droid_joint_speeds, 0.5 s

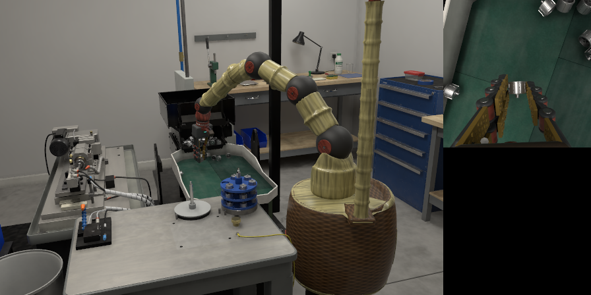R joints 42 40 19 67 -2 43 9, 603 -522 15, 12 -14 -98, -76 -65 0, 26. Torso joints 165. Base. Camera 275 1406 690, 11 -95 -31, -99 -10 -4

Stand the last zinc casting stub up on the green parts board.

[-0.06, 0.20, -0.15, -0.18, 0.12, 0.81, 0.00, 1.00, 0.000, 0.000, 0.000, 0.000]
